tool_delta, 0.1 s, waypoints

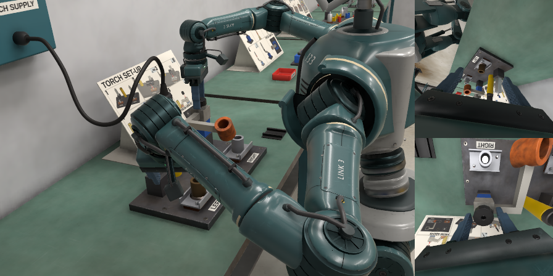R -54 415 1152, 0 100 0, -19 0 -98, 54. L -77 394 671, 7 82 57, -99 0 11, 89. Base. Camera 1460, -3 42 91, 100 7 0

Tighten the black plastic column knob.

R500500500500500460501 L500500500499500500500 B500500500
